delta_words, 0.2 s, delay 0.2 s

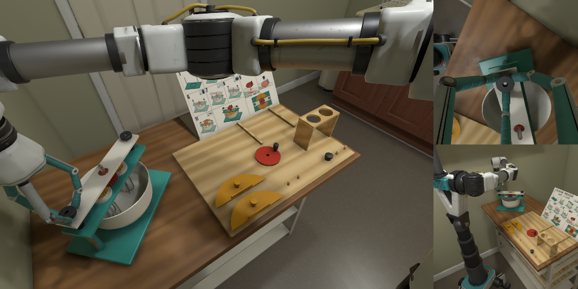R -335 418 241, 0 100 0, -55 0 83, 25, tips 0 -19 198, 16 9 198, -16 10 199. Base. Camera 616, -3 70 72, 100 5 0

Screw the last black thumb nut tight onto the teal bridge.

R up 1 cw 60 close 15t500518494i477489491m525483489 B500500500
